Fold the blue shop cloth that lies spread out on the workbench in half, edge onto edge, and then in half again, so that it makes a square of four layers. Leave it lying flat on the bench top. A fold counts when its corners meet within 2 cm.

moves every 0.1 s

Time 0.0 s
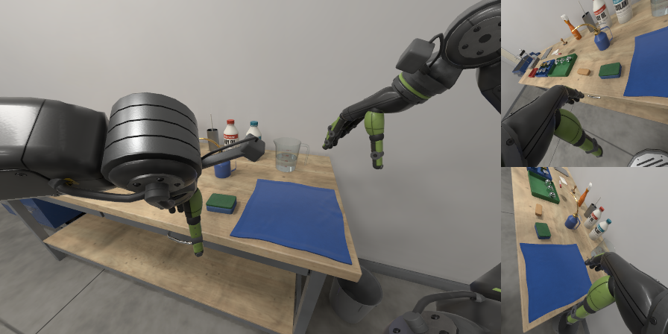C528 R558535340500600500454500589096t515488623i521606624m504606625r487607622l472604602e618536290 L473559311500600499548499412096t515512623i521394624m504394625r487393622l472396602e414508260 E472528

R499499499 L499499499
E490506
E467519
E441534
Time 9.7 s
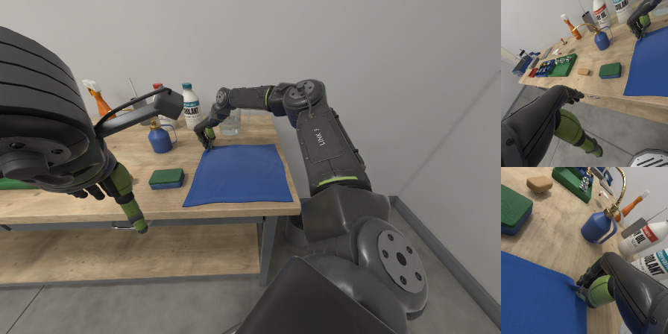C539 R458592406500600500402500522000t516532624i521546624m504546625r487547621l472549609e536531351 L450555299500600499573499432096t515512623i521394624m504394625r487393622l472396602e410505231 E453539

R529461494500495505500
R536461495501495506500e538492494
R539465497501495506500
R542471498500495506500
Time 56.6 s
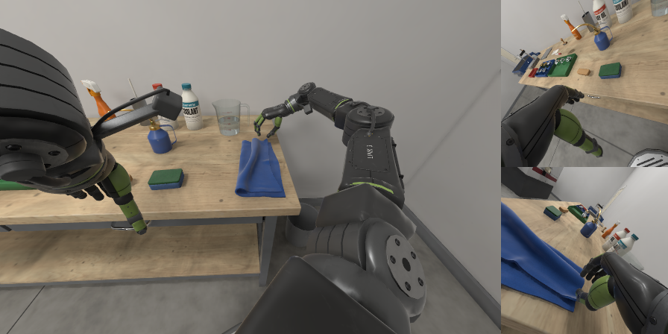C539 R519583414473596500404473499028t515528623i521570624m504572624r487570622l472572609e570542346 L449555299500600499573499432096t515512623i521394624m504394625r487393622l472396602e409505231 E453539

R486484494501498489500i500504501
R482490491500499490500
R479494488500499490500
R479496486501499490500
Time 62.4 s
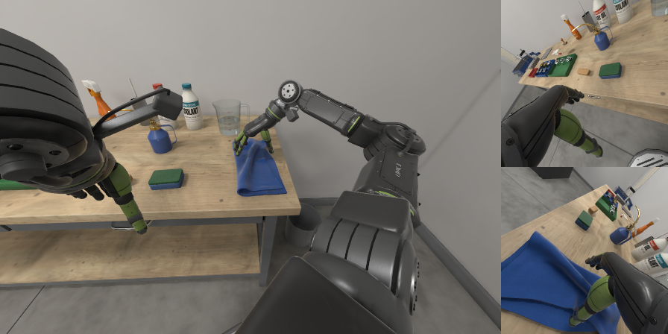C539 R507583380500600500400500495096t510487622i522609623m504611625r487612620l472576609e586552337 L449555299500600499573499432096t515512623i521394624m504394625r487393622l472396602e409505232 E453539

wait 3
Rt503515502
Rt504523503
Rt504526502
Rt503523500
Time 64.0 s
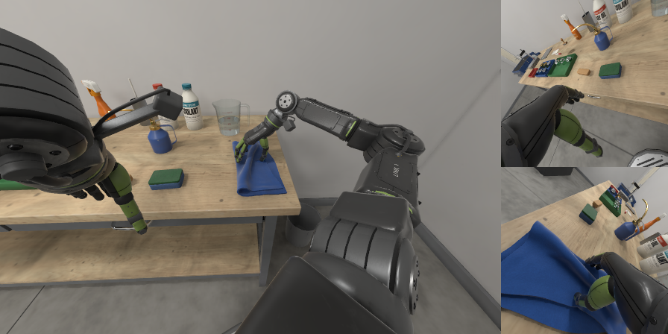C539 R507592381502600500400502495073t515522625i522610623m504611625r487612620l472576609e586553337 L449555299500600499573499432096t515512623i521394624m504394625r487393622l472396602e409505231 E453539

R500509498
hold
R500505499
R500505500499500499500
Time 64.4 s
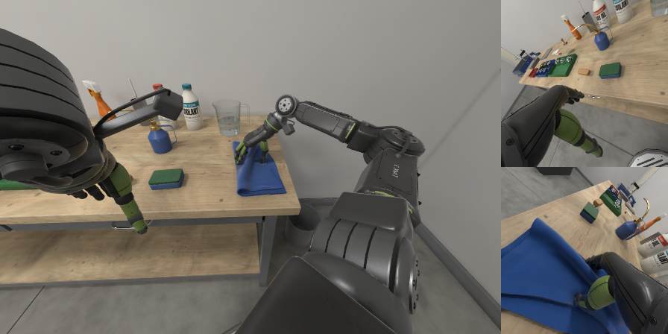C539 R507593381501600501400501495073t515522624i522610623m504611624r487612620l472576609e586554337 L449555299500600499573499432096t515512623i521394624m504394625r487393622l472396602e409505232 E453539

hold
hold
Rt509481500
Rt510473500
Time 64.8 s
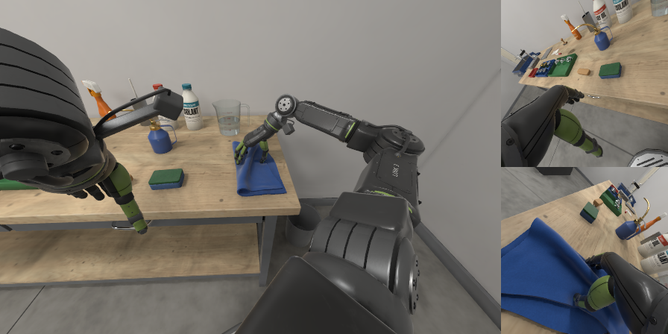C539 R507593381501600501400501495078t518517625i522610623m504611624r487612620l472576609e586553337 L449555299500600499573499432096t515512623i521394624m504394625r487393622l472396602e409505232 E453539

hold
Rt505479499
R502505498t502482498
hold
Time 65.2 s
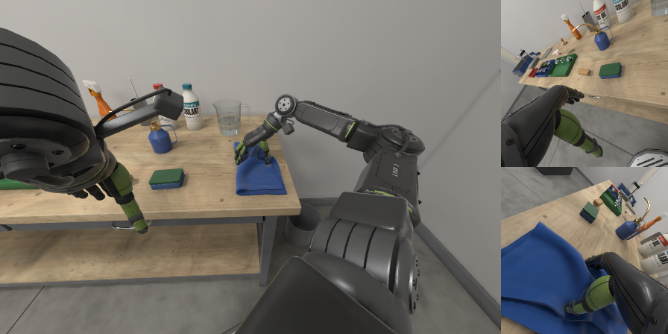C539 R507593381501600501400501495096t523498625i521610623m504610625r487612620l472576609e586553337 L449555299500600499573499432096t515512623i521394624m504394625r487393622l472396602e410505232 E453539

hold
hold
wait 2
Rt501485495
Rt501484494
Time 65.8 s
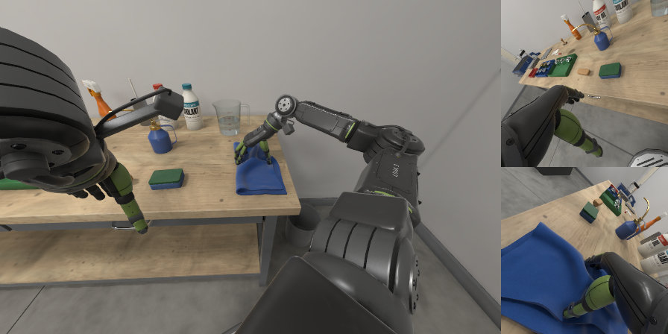C539 R507594381501600501400501495096t524488623i521610622m504611624r487612620l472576609e586553337 L449555299500600499573499432096t515512623i521394624m504394625r487393622l472396602e410505232 E453539

Rt501486495
hold
hold
R500503498
hold
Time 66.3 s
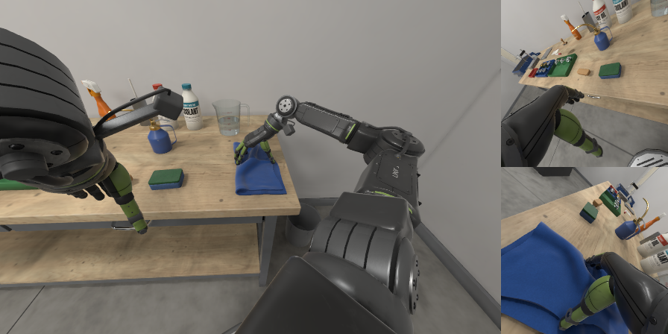C539 R507594381500600501400500495096t525479620i521611622m504612624r487612620l472576609e586554337 L449555299500600499573499432096t515512623i521394624m504394625r487393622l472396602e409505232 E453539

hold
hold
R500493499500499499500
R501482500
R499472504500500500500
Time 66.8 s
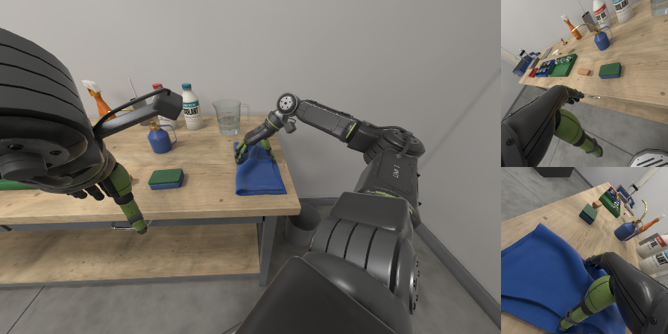C539 R507591381500600501400500494096t525478620i522610622m504612624r487612620l472576609e586553337 L449555299500600499573499432096t515512623i521394624m504394625r487393622l472396602e409505232 E453539

R498467511
R497470525
R496477535
R497488525
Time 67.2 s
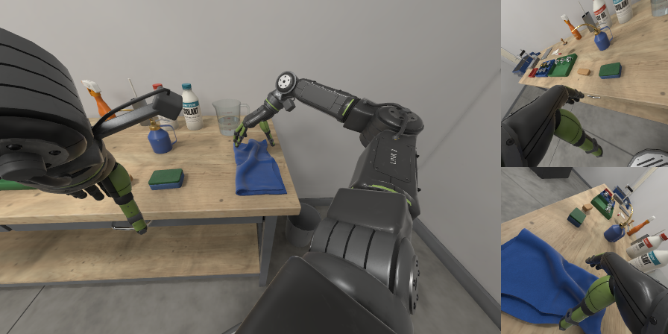C539 R506579391500600500400500494096t525478620i522610622m504612625r487612620l472576609e579540341 L449555299500600499573499432096t515512623i521394624m504394625r487393622l472396602e409505232 E453539

R498496508
hold
hold
R501498498
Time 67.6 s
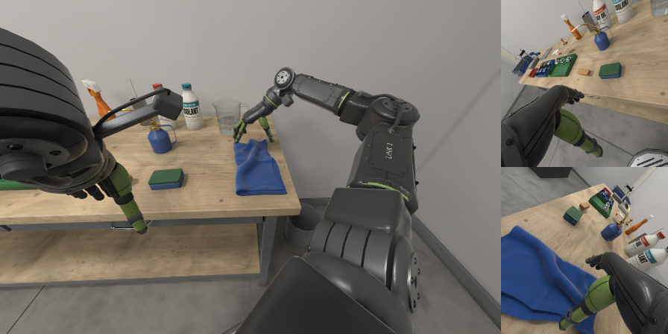C539 R506578394500600500400500495096t525478620i522610622m504612625r487612620l472576609e577538341 L449555299500600499573499432096t515512623i521394624m504394625r487393622l472396602e409505231 E453539

hold
R499501508500499500500t490521505i499484503m500483501r500483501l500503500
R499505524500497500500
R498509535500495500500i500485501
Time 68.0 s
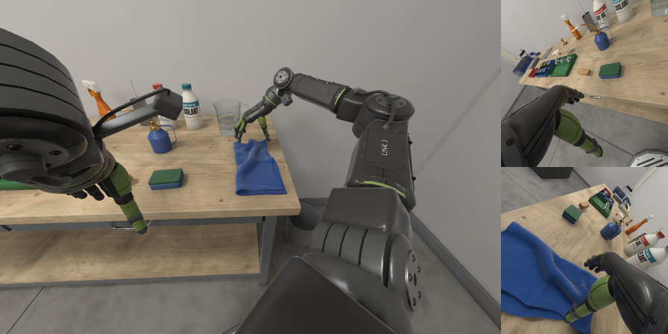C539 R506579399500600500400500492090t517493624i521597625m504598625r487598622l472578609e572535344 L449555299500600499573499432096t515512623i521394624m504394625r487393622l472396602e409505232 E453539

R498510538500494500500t498511501i500488500m500488500r500488500
R497507529501495500500i500488500m500488500r500488500
R498503513t500505499i500487500m500488499r500488500
Rt500506499i500494500m500489500r500489500
